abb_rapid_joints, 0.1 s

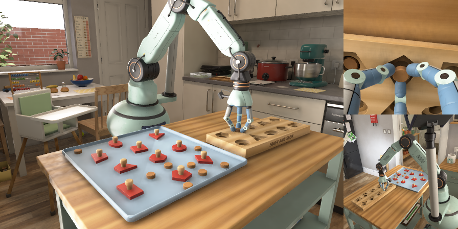R joints -13 28 102 -3 42 -49, 471 115 927, 0 0 -100, 44 90 0, 21, tips 0 -18 146, 16 9 146, -16 9 146. Torso joints 280. Base. Camera 1022 -637 1224, -76 59 -26, 61 79 0
MoveAbsJ [-13.4,28.1,102.2,-2.7,42.4,-48.9], vmax, fine, tool0;
g_MoveTo 20.6;
Set_thumb [0.0,-18.2,146.4];
Set_index [15.6,9.4,146.1];
Set_middle [-16.3,8.9,146.3];
Set_torso [280.0];
Set_base [0.0,0.0,0.0];

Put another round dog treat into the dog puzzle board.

g_MoveTo 24.8;
Set_thumb [0.0,-21.1,146.4];
Set_index [18.1,11.0,146.1];
Set_middle [-18.8,10.5,146.3];
